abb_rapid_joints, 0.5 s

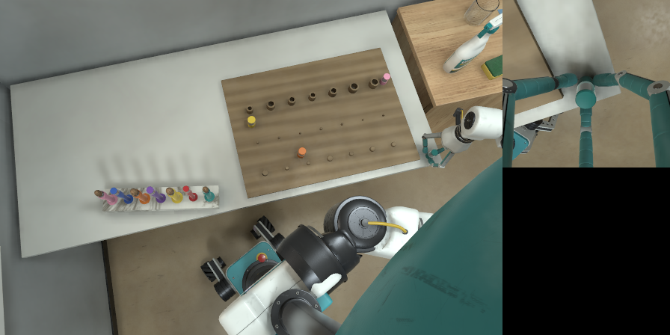R joints 94 139 -114 91 -93 68 -61, 2 -699 16, 0 0 -100, -97 -24 0, 23, tips 0 -19 199, 14 8 199, -16 9 199. Torso joints 383. Base. Camera 91 1 1212, 20 -16 -97, -62 -79 0
MoveAbsJ [94.0,139.3,-113.9,91.0,-92.9,67.7,-61.2], vmax, fine, tool0;
g_MoveTo 22.9;
Set_thumb [0.0,-19.3,198.8];
Set_index [14.0,8.3,199.3];
Set_middle [-15.7,8.7,199.0];
Set_torso [383.0];
Set_base [0.0,0.0,0.0];

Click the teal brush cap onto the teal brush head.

MoveAbsJ [94.0,139.3,-113.9,91.0,-92.9,67.8,-61.2], vmax, fine, tool0;
g_MoveTo 3.8;
Set_thumb [0.0,-15.4,198.1];
Set_index [6.8,4.3,197.8];
Set_middle [-9.1,5.7,197.3];
Set_base [0.0,-0.1,0.0];
